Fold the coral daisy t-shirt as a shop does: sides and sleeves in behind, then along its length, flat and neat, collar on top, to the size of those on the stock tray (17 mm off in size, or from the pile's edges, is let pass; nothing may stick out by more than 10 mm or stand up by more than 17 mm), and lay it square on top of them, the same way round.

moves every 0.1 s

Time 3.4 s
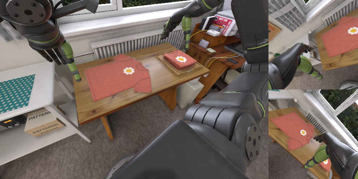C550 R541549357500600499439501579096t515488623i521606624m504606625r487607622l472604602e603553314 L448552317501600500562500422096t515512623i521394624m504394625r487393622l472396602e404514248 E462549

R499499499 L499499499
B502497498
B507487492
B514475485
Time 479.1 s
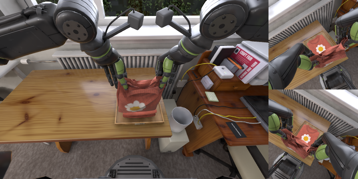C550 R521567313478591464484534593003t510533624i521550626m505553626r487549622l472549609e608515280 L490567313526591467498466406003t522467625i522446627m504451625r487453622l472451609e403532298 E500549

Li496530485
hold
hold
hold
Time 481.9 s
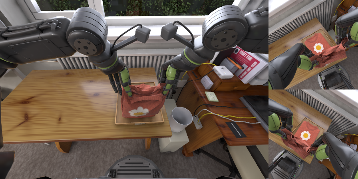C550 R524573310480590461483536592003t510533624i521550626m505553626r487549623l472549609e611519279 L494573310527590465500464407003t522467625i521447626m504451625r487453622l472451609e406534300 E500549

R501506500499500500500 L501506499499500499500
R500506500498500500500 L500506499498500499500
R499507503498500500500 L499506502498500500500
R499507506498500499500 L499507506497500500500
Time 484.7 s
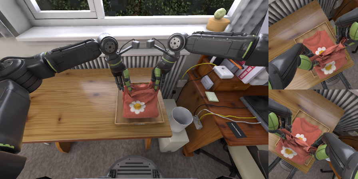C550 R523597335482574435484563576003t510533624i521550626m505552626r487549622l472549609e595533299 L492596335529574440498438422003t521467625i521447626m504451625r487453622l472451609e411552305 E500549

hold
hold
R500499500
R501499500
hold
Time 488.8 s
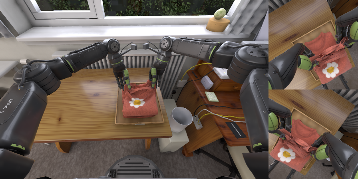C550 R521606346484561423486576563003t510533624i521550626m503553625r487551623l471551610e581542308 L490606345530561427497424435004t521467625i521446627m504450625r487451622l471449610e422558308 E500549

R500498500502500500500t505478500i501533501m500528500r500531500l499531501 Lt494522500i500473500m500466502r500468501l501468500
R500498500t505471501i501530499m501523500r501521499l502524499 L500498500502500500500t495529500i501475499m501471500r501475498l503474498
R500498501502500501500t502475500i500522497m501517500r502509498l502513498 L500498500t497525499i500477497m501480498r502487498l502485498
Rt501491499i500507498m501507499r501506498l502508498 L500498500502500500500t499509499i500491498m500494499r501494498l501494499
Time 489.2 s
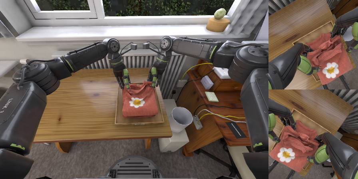C550 R521606347483563424485574565058t515510625i521584626m504581625r487580623l471582611e581542308 L490606346530563428497425434059t515491625i521418626m504416625r487418622l472416610e422558308 E500549

R500499500502500500500t500499500i500501500m500503500 L500499501502500500500t500501500i500498500
R499498500 L500499501502500500500t500498500r500498500
R500498501502500500500 L499498500502500500500m500501500
R500498501502500500500t500501500i500499500r500501500 L499498500502500500500
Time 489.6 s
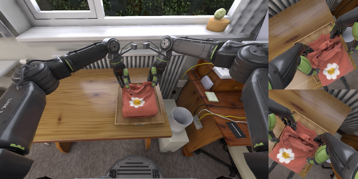C550 R521605347483565426485573567061t515509625i521585625m504584625r487584621l472586610e582541308 L490606346530565430497427431061t515491624i521415626m504415625r487415622l472414610e421558308 E500549

R500498500502500500500 L500498501502500500500
R500499500502500500500 L500498501502500501500
R500499501502500500500 L500499500502500501500
R500498501502500500500 L499499500502500500500
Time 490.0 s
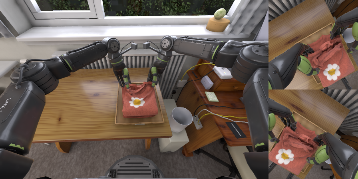C550 R521605348483567428485571569060t515509624i521584625m504584625r487585621l472586610e582541308 L490606347529567432498429429060t515491624i521416626m504416625r487415622l472414610e421557308 E500549

R500498500502500500500 L499499501502500500500
R500498500502500500500 L500498501502500500500
R500498501502500500500 L500498500502500500500
R500499501502500501500 L499498500
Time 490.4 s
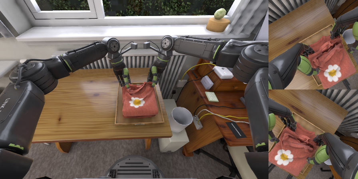C550 R521605349483569429485569571060t515509624i521584625m504584625r487585621l472586610e583541307 L490605348529569434498431427060t515491624i521416626m504416625r487415622l472414610e420557308 E500549

R499499500 L499499500502500500500
R499499500502500500500 L500499501
L500499500501499500500
R500498500 L500498500501500500500
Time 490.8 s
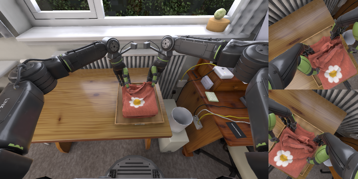C550 R521605349483570431484567573060t515509624i521584625m504584625r487585621l472586610e584540307 L490605348530570435498433426060t515491624i521416626m504416625r487415622l472414610e420557308 E500549

R500498500501501500500 L500498500501500500500
L500499499
hold
hold
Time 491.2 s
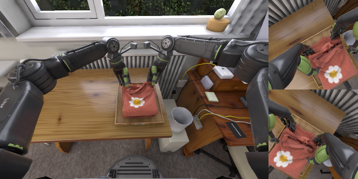C550 R521605350482571432485566573060t515509624i521584625m504584625r487585621l472586610e584540307 L490605349530571436498433426060t515491624i521416626m504416625r487415622l472414610e420557308 E500549

hold
R500499500t500505500i500495500m500495500r500495500l500496500 L500499501t500494500i500504500m500505500r500505500l500504500
R500499502 L500499503
R500499504t500505500i500495500m500495500r500495500 L500498504t500495500i500504500m500505500r500505500
R500499505t500504500i500496500m500496500r500496500l500497500 L499498505501500500500t500500501i500501500m500501500r500506500l500505499
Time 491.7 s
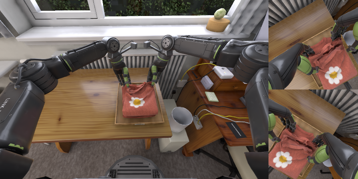C550 R521605351482571432485566573051t515514624i521579625m504579625r488580621l472582610e583541307 L490605350530571436498433426051t515486624i521419626m504420625r487420622l472418610e421557308 E500549

R499499505t500510499i500495499m500497499r500494500l500494500 L499498505t501490499i500506499m500503499l500506499
R499498505501500500500t500502500i500499500m500499500r500499500l500498500 L500499505t500498500i500503500m500502500r500501500l500501500
R500498505 L500499505501500500500t501487498i500507499m500505499r500504500l500503500
R500498506501500500500 L500498505t500503500i500499500m500501500r500499500l500498500
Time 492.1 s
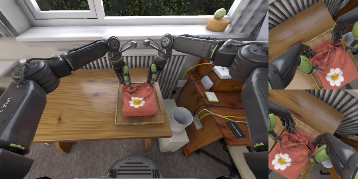C550 R521605354482571432485566574044t515518624i521577625m504577625r487577621l472579610e581541308 L490605353530571437498434425040t515479624i521424625m504424625r487424622l472422609e422556309 E500549

R499499505502500500500 L500498505502500500500i500499500
R499498504 L500498504m500498501
R500497503502500500500 L499497503502500500500
R500496502503500500500 L499496502503500500500
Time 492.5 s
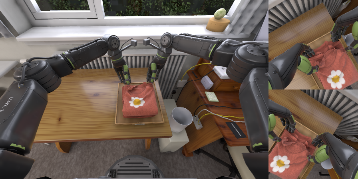C550 R521605356482573434485564575045t515517624i521577625m504577625r487578621l472580610e580541308 L490605355529573438498436423045t515483624i521424625m504423625r487423622l472420609e423556309 E500549

R500493501504500500500 L499494502504500500500
R500490500506500501500e505491497 L500491501506500501500
R500488500508500501500 L500488500507500501500e493489498
R500486500508500500500 L499486499508500501500e492489498
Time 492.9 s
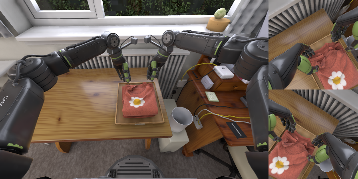C550 R521601357481578441484557580045t515517624i521577625m504577625r487578621l472580610e583537307 L490601356529578444499442418045t515483624i521424625m504423625r487423622l472420609e421553308 E500549

R500486500508500500500 L499486500509500501500e490492496
R499487499509500501500 L499487500509500500500
R499489497509500501500 L499489498509500500500
R499490496508500500500 L499491496509500501500
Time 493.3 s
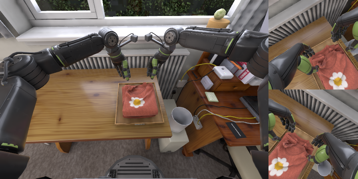C550 R521597358481585451483546587045t515517624i521577625m504577625r487578621l472580610e587533304 L489597357528585455499454411045t515483624i521424625m504423625r487423622l472420609e417550307 E500549

R500490494508500500500 L500491494508500501500
R500491492508500501500 L499491493508499501500
R500492491508500501500 L500491491508499501500
R499492489508500501500 L500492489508500500500
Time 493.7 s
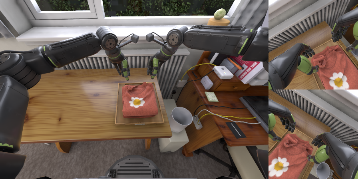C550 R521594356480590462483535592045t515517624i521577625m504577625r487578621l472580610e593530300 L489594354527590467501465406045t515483624i521424625m504423625r487423622l472420609e412548305 E500549

R499492488508500501500 L499493488508500500500
R500493488507500500500 L499493488507500501500
R499494487507500500500 L500494488507500501500
R499494488507500501500 L500495488507500500500e492493495
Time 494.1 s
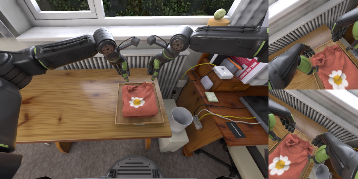C550 R520591351479594473483524596045t515517624i521577625m504577625r487578621l472580610e598527296 L489591350526594477501476403045t515483624i521424625m504423625r487423622l472420609e408546303 E500549

R500495488506500501500e507493491 L500495488506501500500e493494496
R500496489505500500500 L499495489505500501500
R499496490504500500500 L499496491505500501500
R499498491503500500500 L499498492504500500500
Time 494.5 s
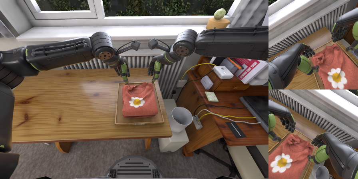C550 R520589347478596480482516597045t515517624i521577625m504577625r487578621l472580610e601524292 L489589346525596485500485401045t515483624i521424625m504423625r487423622l472420609e405544301 E500549

R500497494502500500500 L500498495
R500498498
L500499499
hold
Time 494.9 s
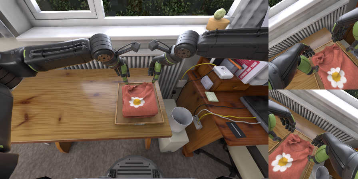C550 R520589346478596482482514597045t515517624i521577625m504577625r487578621l472580610e601523292 L489589345525596487501486401045t515483624i521424625m504423625r487423622l472420609e405544301 E500549

Rt500504500i500495500m500495500r500495500l500497500 Lt500499500r500502500l500503500
R500501499499500500500 L500501499t500492500i500504500m500502500
R500503500498500500500t500504500i500495500m500495500r500495500l500497500 L501503500501500500500t500499500i500501500m500501500
R501504502497500500500t500510498i500495499m500498499l500497500 L502505501t500490498i500505499m500504499
